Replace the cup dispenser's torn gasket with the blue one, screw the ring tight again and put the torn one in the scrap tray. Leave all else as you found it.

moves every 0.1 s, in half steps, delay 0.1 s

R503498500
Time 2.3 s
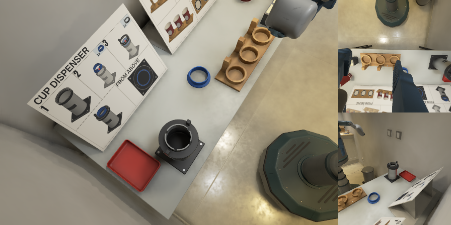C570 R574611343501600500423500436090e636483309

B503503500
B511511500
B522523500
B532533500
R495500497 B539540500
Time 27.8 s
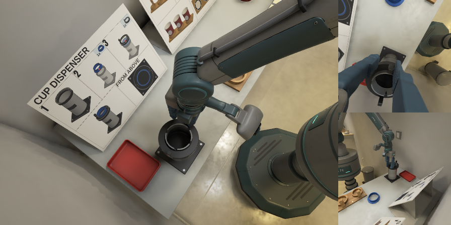C570 R507648298500600500588500453038e578520292

hold
hold
hold
R501496502501498502500
R498496501501492502500
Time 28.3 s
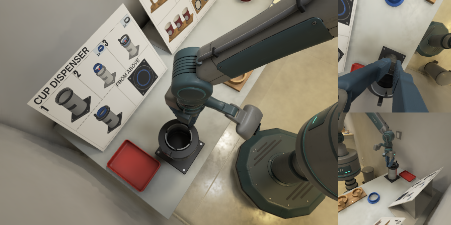C570 R507648298501600500588499453011e578520292

R497496503501486502500
R495496504501482502500
R494494505501480502500
R491494505501478502500
R487494506501474502500
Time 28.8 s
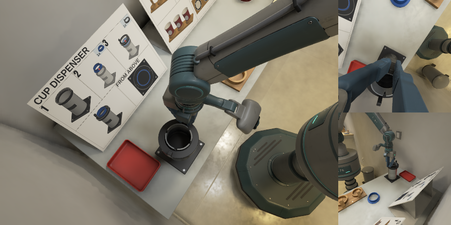C570 R506648298501600500593499462011e577521292

R501498502500500500500
hold
hold
hold
hold
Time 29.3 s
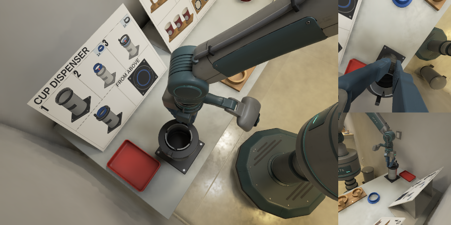C570 R506648298502600499593498465011e577521292

hold
R506498498501510502500
R510498494501524502500
R518498487500542500500
R524498482500556500500
R526498472500574500500
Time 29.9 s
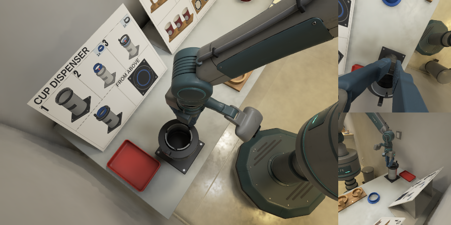C570 R508648297501600500584499445011e578520292

R529498463500588500500
R525498455500596500500
R518498450500598500500
R509496448499598498500
R500496448499598498500
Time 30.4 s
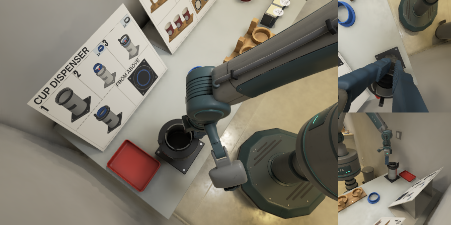C570 R513648287501600500518500402011e581517287

R492496450500598500500
R483496452500598500500
R475496458498596501500
R472496464498590501500
R475496474500570500500
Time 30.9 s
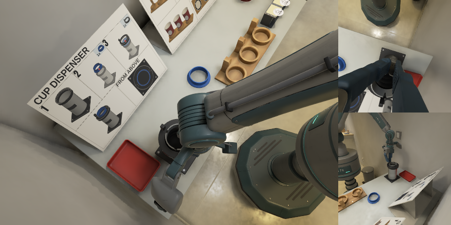C570 R509648275501600500437501422011e579519281

R483496486500546500500
R500496497500508500500
R515496508500472500500
R528496521500440500500
R533496530500420500500
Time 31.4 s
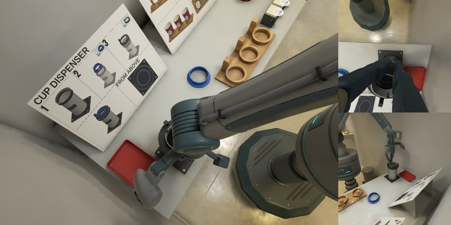C570 R508648273501600499428500431011e578520280

R531496540500408500500
R526496546501406502500
R517496548503404500500
R508496550503404500500
R500496550502406499500
